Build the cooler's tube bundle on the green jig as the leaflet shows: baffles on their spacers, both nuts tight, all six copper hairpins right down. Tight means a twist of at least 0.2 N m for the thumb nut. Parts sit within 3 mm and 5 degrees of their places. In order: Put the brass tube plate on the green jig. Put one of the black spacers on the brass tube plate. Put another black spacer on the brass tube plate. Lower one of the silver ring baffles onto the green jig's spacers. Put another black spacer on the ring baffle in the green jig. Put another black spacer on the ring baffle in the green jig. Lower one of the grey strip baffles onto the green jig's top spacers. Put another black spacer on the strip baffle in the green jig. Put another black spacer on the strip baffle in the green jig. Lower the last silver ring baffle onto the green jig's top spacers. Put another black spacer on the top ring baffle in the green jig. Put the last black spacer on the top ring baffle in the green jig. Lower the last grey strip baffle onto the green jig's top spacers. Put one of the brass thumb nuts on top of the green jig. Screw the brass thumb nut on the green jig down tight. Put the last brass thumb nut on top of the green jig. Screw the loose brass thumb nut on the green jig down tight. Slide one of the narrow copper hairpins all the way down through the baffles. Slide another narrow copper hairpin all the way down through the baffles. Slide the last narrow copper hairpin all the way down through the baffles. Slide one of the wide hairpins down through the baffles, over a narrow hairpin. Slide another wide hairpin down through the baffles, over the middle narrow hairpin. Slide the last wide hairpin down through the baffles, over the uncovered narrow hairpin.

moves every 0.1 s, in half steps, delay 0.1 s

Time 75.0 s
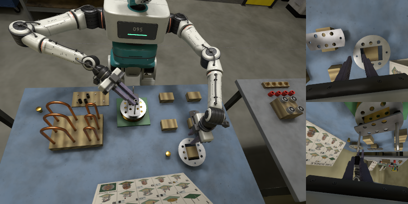C557 R502672355578543454551500586016e378635405 L579703325500600500514500401037e586628400

hold
hold
hold
R500514498
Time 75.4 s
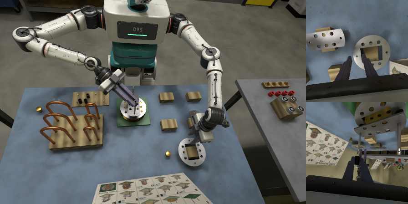C557 R502672355577541452553500585016e377637406 L579703325500600500514500401037e586628400

R502528498
R502544500
R500556500
R500570500
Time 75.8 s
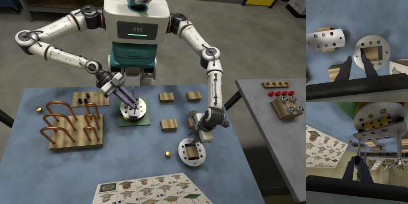C557 R502681354577541452553500585016e378643406 L579703325500600500514500401037e586628400

R500578500
R500564500
R498540500500500500510
R498518500
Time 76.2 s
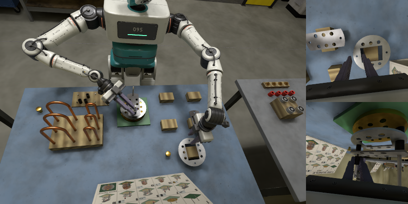C557 R502694354578541452553500585016e379653407 L579703325500600500514500401037e586628400

hold
hold
hold
hold
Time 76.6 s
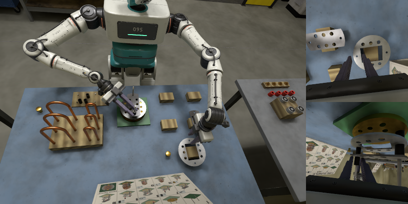C557 R502695354577541452553500585026e379653407 L579703325500600500514500401037e586628400

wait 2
R483492511
R462484521
R431484533
R411490540
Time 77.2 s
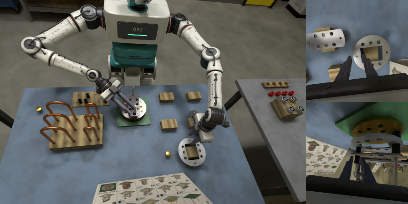C557 R497693358577541452553500585026e372649415 L579703325500600500514500401037e586628400

R425498533504496506500
R448504520505492510500
R461506513507490513500
R461506513507490513500e489444513
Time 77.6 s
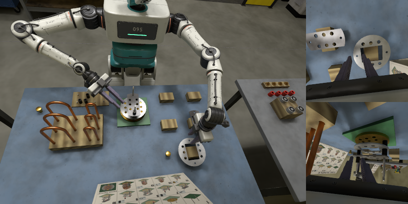C557 R482693364577546455550500587026e365637425 L579703325500600500514500401037e586628400

R461506513507490515500e491456517 Le500496502
R457508513509490517500e492468523
R451512516510486523500e492482525
R446514522512480529500
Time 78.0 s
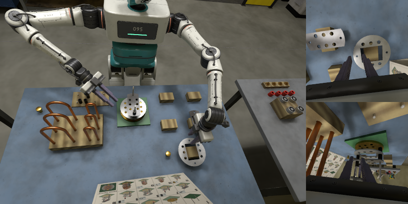C557 R472694367574557464544500590026e362630430 L579703325500600500514500401037e586627400

R442514524514476533500
R436514521513476537500
R412524526514468551500
R381532531515460565500
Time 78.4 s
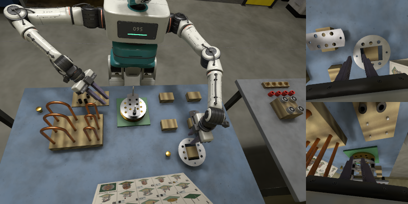C557 R458698372561578482527501596026e362628431 L579703325500600500514500401037e586627400

R366532528511456573500
R366530522505456575500
R387524512499464564500
R415518506496474548500
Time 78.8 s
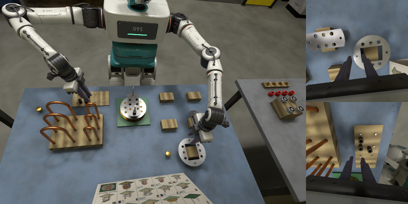C557 R431704378517599501495500600026e364624426 L579703325500600500514500401037e586627400

R454512503498486528500
R484504501
hold
R498500498
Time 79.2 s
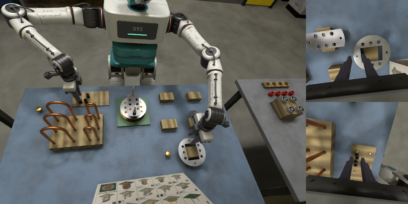C557 R422706378500600500486500599026e365624425 L579703325500600500514500401037e586627400

R500502498
R500518500
R500534500
R500538498
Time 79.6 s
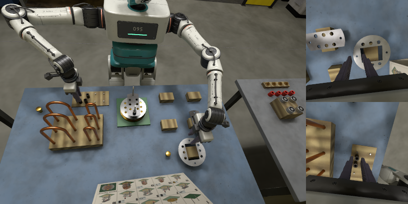C557 R422710378500600500486500599026e365625424 L579703325500600500514500401037e586627400

R500534498e500516496
R500520500
R500506500
hold
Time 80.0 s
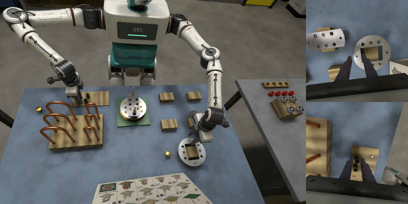C557 R422714378500600500486500599026e366627423 L579703325500600500514500401037e586628400

R500500500500500500482
hold
hold
hold
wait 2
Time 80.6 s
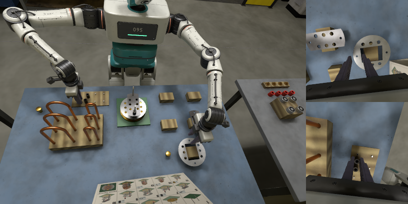C557 R422714378500600500486500599018e366627423 L579703325500600500514500401037e586628400

hold
hold
R502472500
R508442501
R532422502
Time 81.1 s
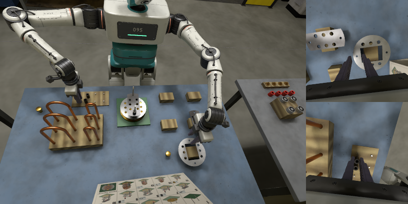C557 R423708378500600500486500599018e365626424 L579703325500600500514500401037e586628400

R560416504
R582420506
R596426507e553442438
R602434507e565440435
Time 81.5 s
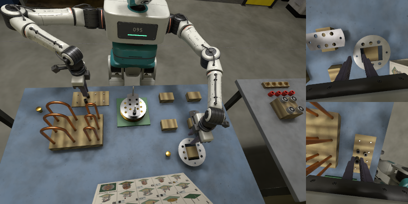C557 R439691379499600500486500599018e373616414 L579703325500600500514500401037e586628400

R606440508e575444437
R610448508e580450442
R612452508e588450448
R614456510
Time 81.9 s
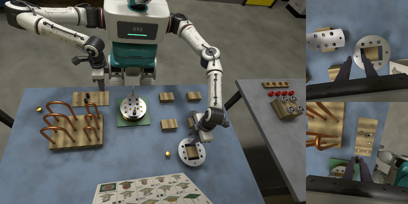C557 R463679381499600500486499599018e392604400 L579703325500600500514500401037e586628400

R618462511
R617470513
R611478512e602474473
R589486511e583480486
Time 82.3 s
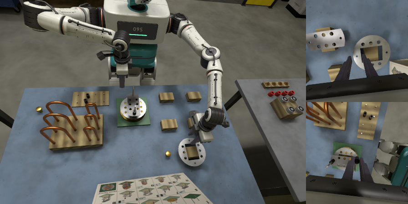C557 R488672384499600501486499599018e415597392 L579703325500600500514500401037e586627400

R566492509
R534498502
R510500501
hold
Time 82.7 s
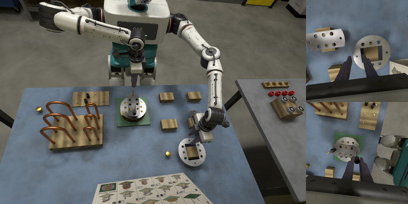C557 R497671385500600500486500599018e423596391 L579703325500600500514500401037e586628400

hold
R498514498
R498528498
R498544500
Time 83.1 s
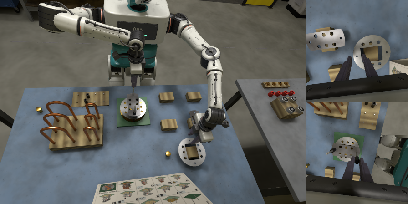C557 R497674385500600500486500599018e423597390 L579703325500600500514500401037e586628400

R500556500
R500572500e509524487
R500580500
R500562500
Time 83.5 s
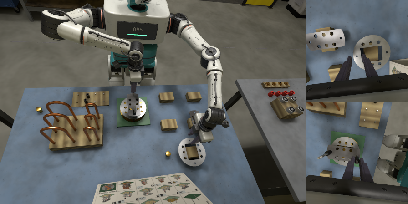C557 R497689385500600500486500599018e424603387 L579703325500600500514500401037e586627400

R500538500500500500510
R500516500500500500509
hold
hold
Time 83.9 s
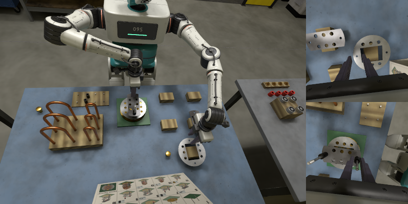C557 R497694385500600501486499599028e425606386 L579703325500600500514500401037e586628400

hold
R500500500
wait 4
R484494497500494500500 L498518500
R462486495500490500500 L496534500
R432486491500482500500e431494517 L496536500
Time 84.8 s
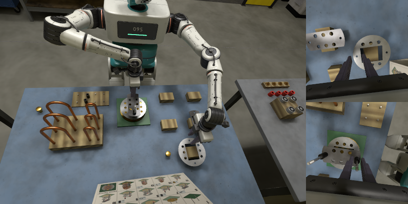C557 R495693384500600500483499599027e421606387 L579706326500600500514500401037e585630400

R411492489500476500500e408498525 L498526500500502500483
R397502488500472500500e397514531 L500516500
R391510488500470500500e395522538
R388518490500470502500e400526545
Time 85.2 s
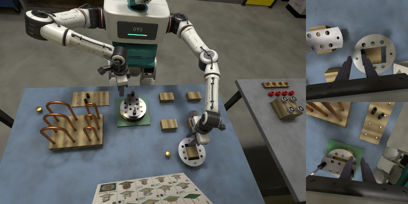C557 R475692382501600500465500594027e399608394 L579711325500600500513500401037e585632399

R390524492500470502500e406530551
R392530492500470502500e412534558
R394532492500470502500e419536562
R398536493500470502500e427538565
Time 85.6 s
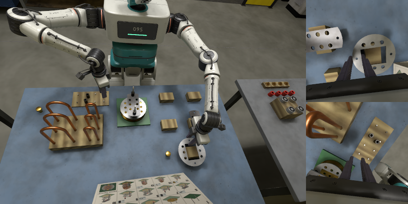C557 R451698380501600500445500584027e379616407 L579711325500600500513500401031e585632399

R404538493500472502500e437538564
R424532496500478502500e456528551
R446524498500484502500
R472512498500490500500
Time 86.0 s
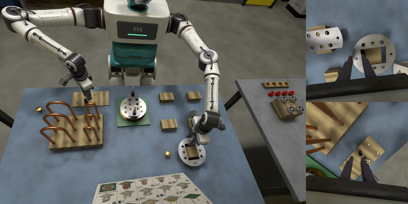C557 R432705379500600500430500572027e369622418 L579711325500600500514500401031e585632399

hold
hold
hold
hold
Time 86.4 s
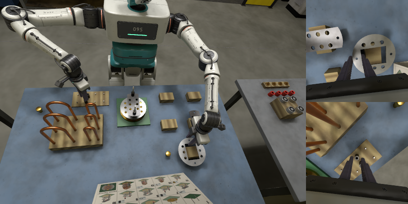C557 R430706379501600500428500570027e368623419 L579711325500600500513500401031e585632399

L491478507
L481456519
R500500500 L463442535
L446440554
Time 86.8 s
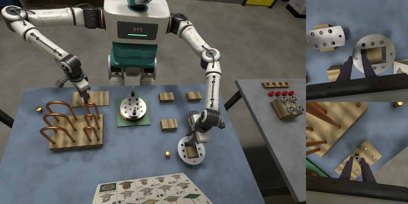C557 R430706379500600500428500570027e368623419 L576705328501600501514501401031e590626402

L435444567
L428448573e534454531
L426454575e522456526
L424458575e514462521
